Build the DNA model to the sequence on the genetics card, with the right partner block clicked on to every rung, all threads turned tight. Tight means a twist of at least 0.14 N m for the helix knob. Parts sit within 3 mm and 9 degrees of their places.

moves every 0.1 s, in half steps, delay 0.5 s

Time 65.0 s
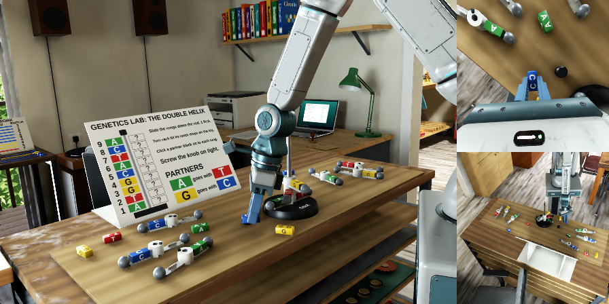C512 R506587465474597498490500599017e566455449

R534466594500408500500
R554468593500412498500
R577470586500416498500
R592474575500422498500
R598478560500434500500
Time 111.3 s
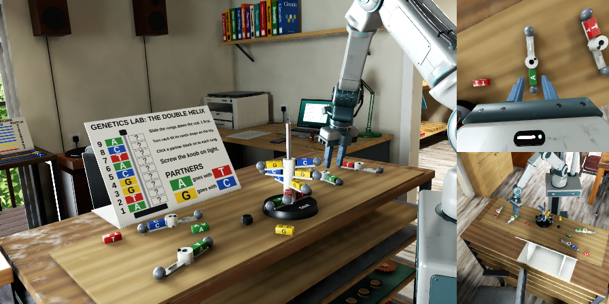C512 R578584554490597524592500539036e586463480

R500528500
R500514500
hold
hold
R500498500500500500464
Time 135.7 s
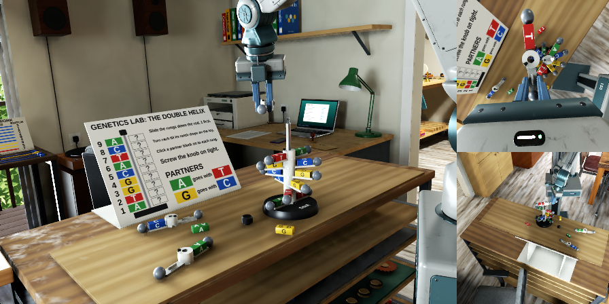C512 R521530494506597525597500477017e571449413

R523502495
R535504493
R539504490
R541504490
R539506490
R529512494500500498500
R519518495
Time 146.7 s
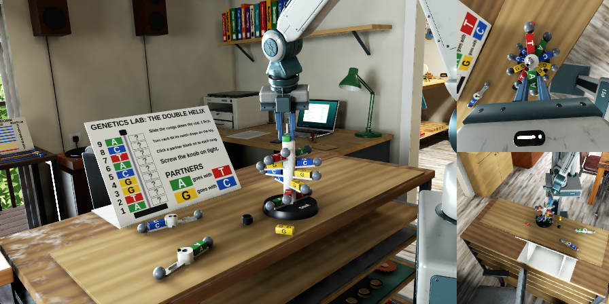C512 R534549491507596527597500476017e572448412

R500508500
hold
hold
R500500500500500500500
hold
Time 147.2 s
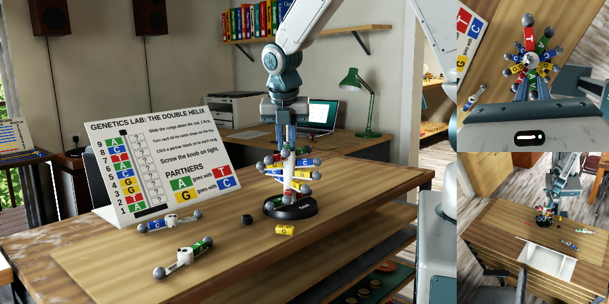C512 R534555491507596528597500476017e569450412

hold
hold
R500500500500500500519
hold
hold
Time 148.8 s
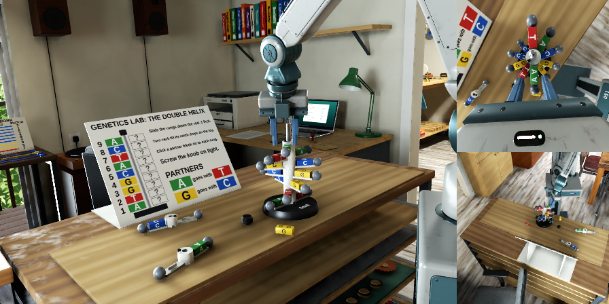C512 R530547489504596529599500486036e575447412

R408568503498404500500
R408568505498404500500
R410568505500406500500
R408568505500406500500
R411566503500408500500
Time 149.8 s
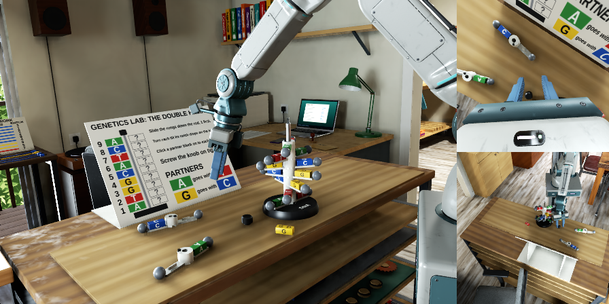C512 R482575491475597500499499600036e555464450

R486510500500488500500
R494504501500496500500
hold
hold
hold
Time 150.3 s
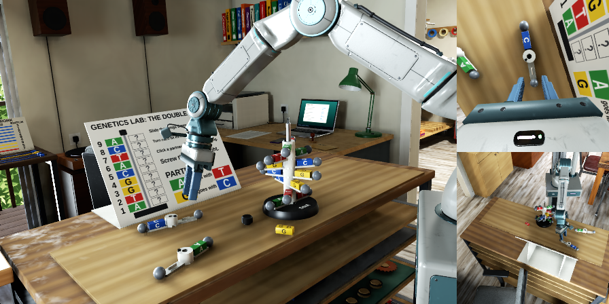C512 R470584491477597489455500589036e546478460

hold
hold
R501516496
R501534492498498500500
R501548492
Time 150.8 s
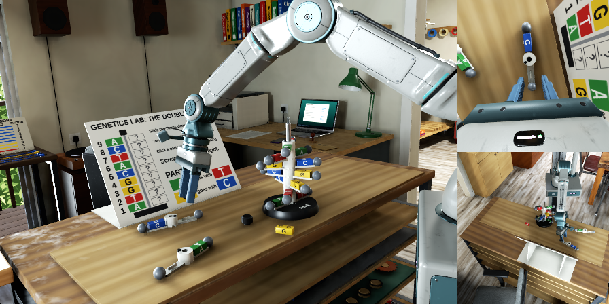C512 R469585491477597488452500588036e546479460

R500552498500500500500
R502546500
R500532500
hold
R500504502
hold
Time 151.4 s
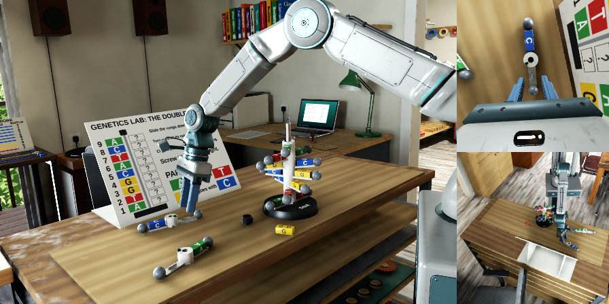C512 R469593490478597487451500587036e544483462

R500500500500500500464
hold
hold
hold
hold
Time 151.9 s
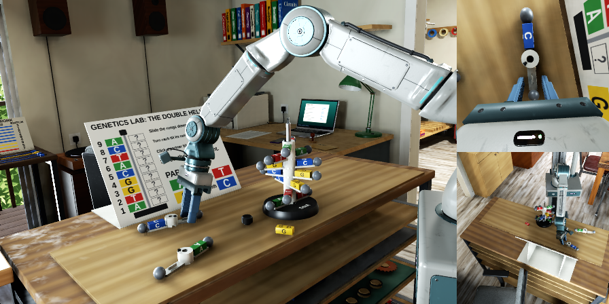C512 R469598490477597487451500587034e543486463

hold
R502486500
R504468499500502500500
R514442498500512500500
R532426497500524500500
R556418496500546500500
R578420493498562500500
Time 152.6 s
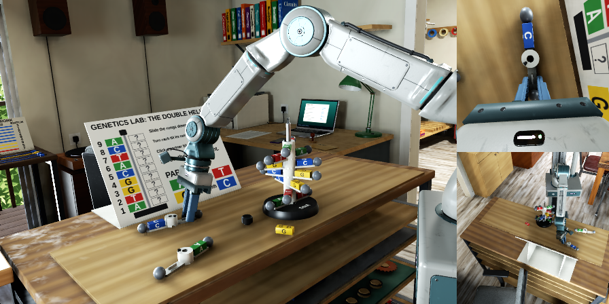C512 R469597490477597487451500587017e543485463

R586418491498570500500
R588414493500570500500
R586412493500570500500
R586412491498570498500
R586414491498570498500
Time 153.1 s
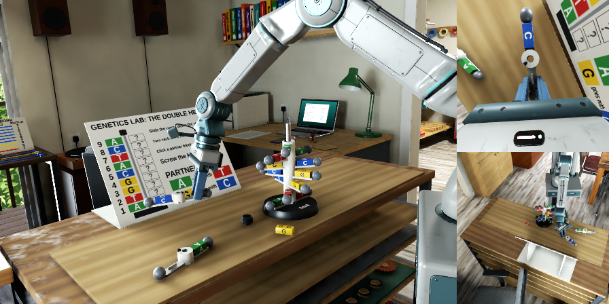C512 R480579489474597495481500598017e553467454

R586414493498570498500
R586414493500570498500e580460442
R584416494500568498500e586466453
R574424495500560498500
R564436499500552498500
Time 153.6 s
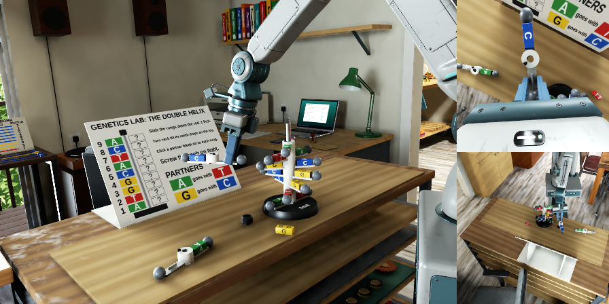C512 R502556487476597511543500590017e572448435

R546454499500538498500
R532468497500526500500
R518478499500518500500
R512486500500512498500
R506492501
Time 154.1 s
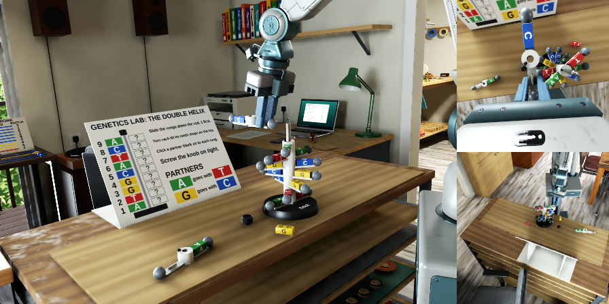C512 R523535486486597522585501552017e594440425

hold
hold
hold
hold
hold
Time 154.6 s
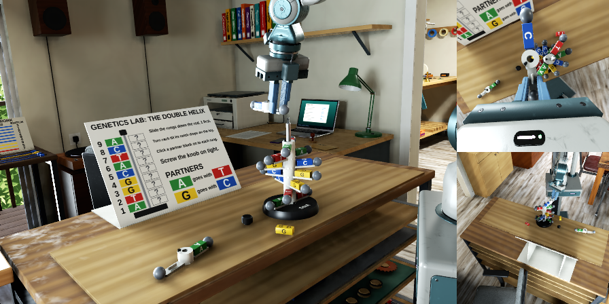C512 R528530486490597523592500539017e601439425

hold
R500500498
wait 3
R511502504
R522502509502500502500
R534502513
R541504516
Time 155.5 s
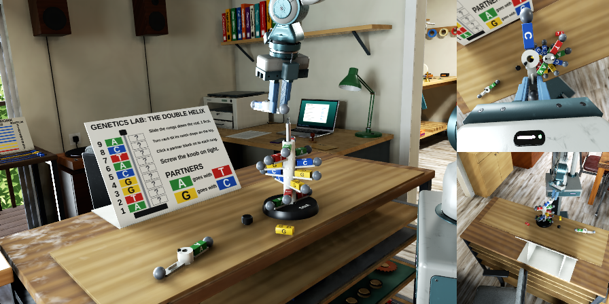C512 R528530485490597523592500539017e601439425

R541506516
R537508517500502500500
R526512512
R517518508
R508522503
R502524502
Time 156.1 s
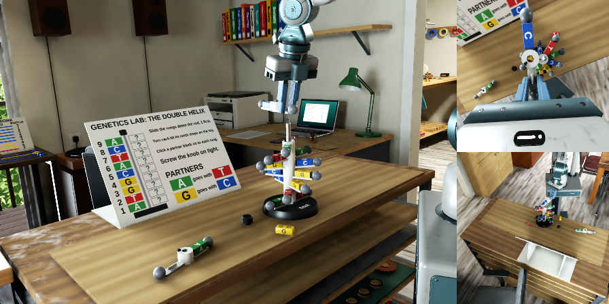C512 R535530488490596524592500539017e608438427

R500526500
R500526500
R500522500
R500518500
R500512500
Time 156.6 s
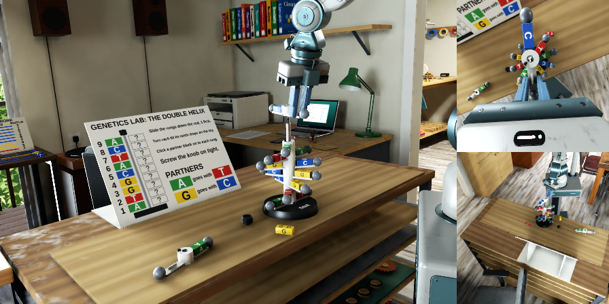C512 R541535491490596524592500538017e608438427

hold
hold
hold
R500514498
R500530498
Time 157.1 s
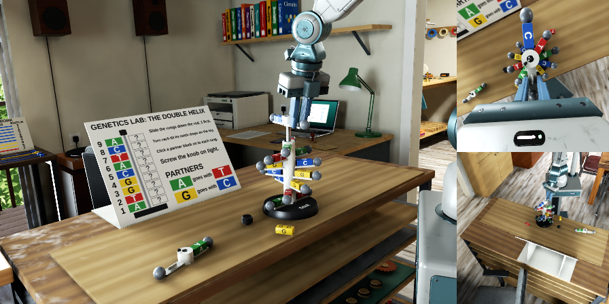C512 R540541491490596524593500538017e604438427

R500536498
R500534498
R500526498
R500520498
R500510498
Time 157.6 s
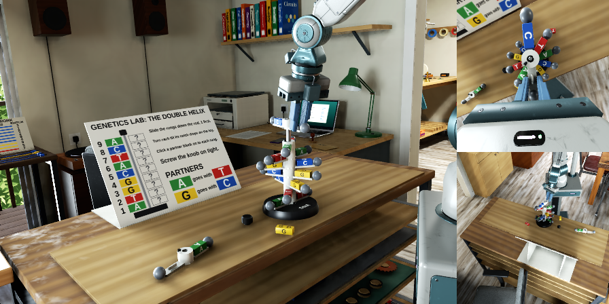C512 R541544491490596524593500538017e602439427

hold
hold
R500500498500500500519
hold
R500500500
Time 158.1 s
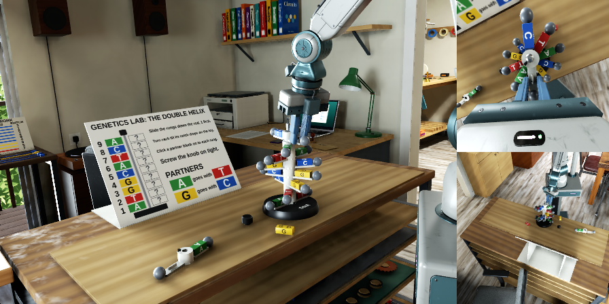C512 R541550491490596524593500538017e596440427

hold
R502492498
R503478492
R511466478500498500500
R521460461500494500500
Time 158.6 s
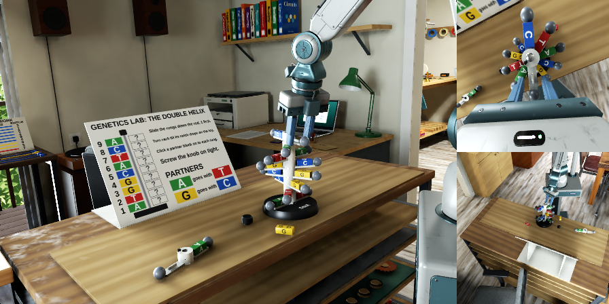C512 R541550490490596524593500538036e596440427

R524480442500486500500
R523518426500476498500
R505558422500468498500
R475588429498462500500
R455604442498458500500
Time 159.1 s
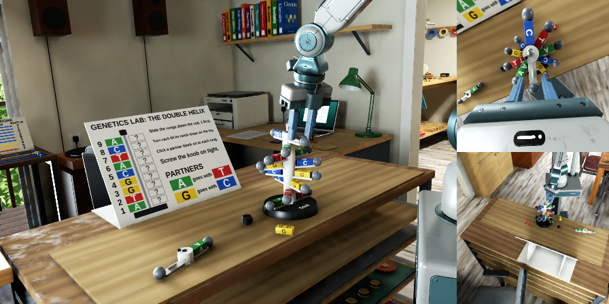C512 R543544486489596524592500540036e608438427

R445608456500456500500
R447600469500456500500
R454588487500456502500e392532534
R460572502500458502500e422532560
R467554509500464502500
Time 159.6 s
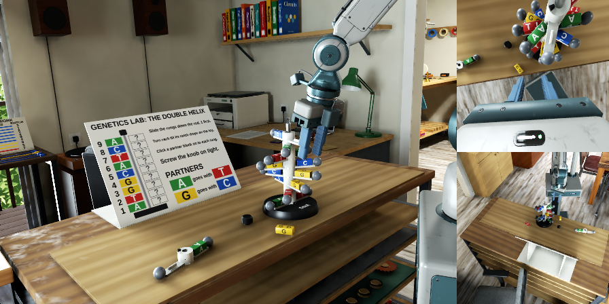C512 R541560468483597519576500565036e603438425

R475536510500474502500
R485520508500484500500
R491510505500490500500
hold
hold
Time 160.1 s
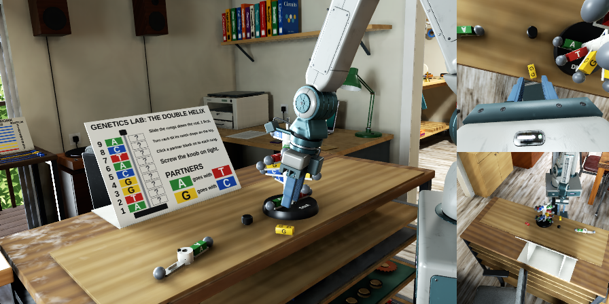C512 R530582464477597512547500588036e577446434

hold
hold
R504514497
R508530497
R508544499
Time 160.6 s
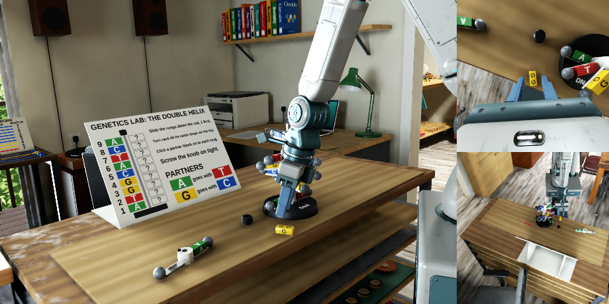C512 R528585465476597510539500592036e575448439

R502550500
R500542500
R500528500
R500512500
hold
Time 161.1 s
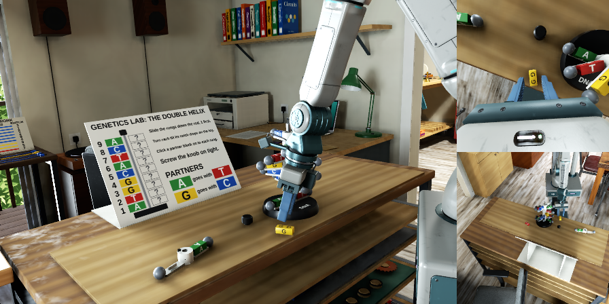C512 R529590465476597510539500592036e572451445

R500500500
R502500500500500500464
hold
R500500500
hold
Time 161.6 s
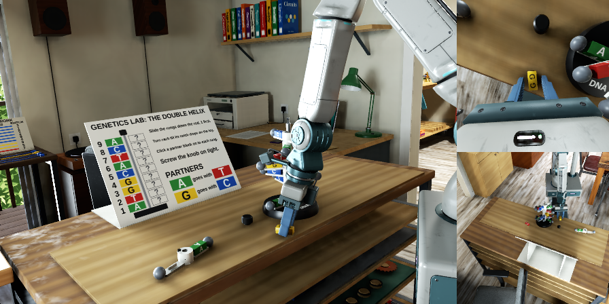C512 R529597464476597510539500592036e568455452

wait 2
R500482500
R500464500500502500500
R501450494500512500500
R501444490500522500500
R498440488500528500500
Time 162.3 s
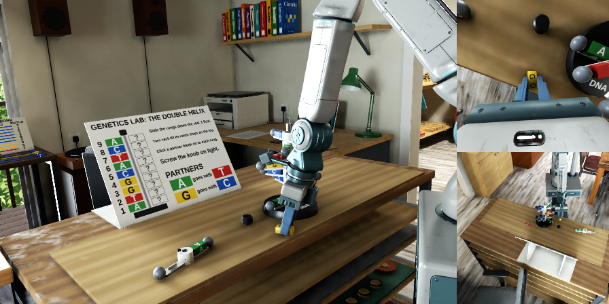C512 R529597464476597510539500592017e568455452

R493436495500530500500e522476404
R487432508500530500500e529480423
R485430518500532500500e532484443
R483420525500534500500e537484460
R482400541500536498500e547484475
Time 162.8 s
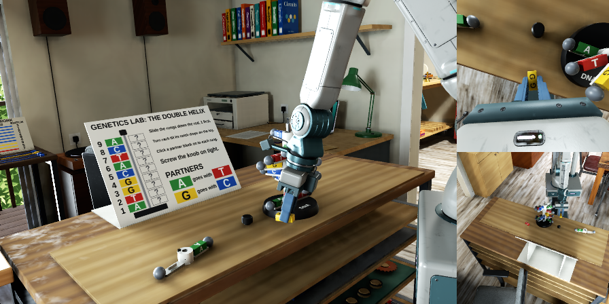C512 R529586463477597513549500587017e574448434

R490384558500538498500e553484490
R512384571500538500500e559482505
R535400576500534500500e559484518
R557432574500530500500
R564462565500524500500
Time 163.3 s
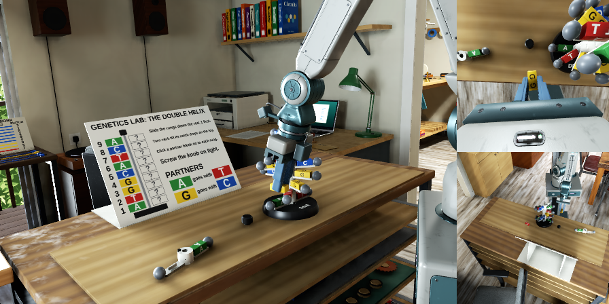C512 R525566467482597519572500570017e584443420

R556482548502516500500
R541494532502510498500
R523500519
R512500510500502500500
hold
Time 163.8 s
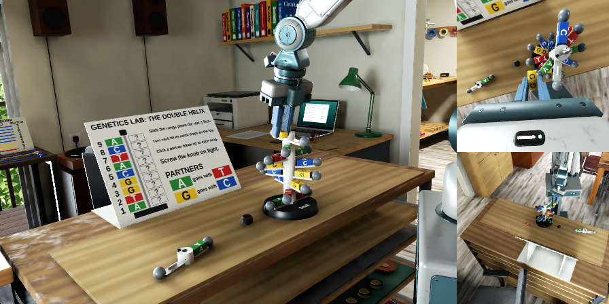C512 R532541485488597523589501545017e599439424

hold
hold
hold
hold
R500510498502500502500
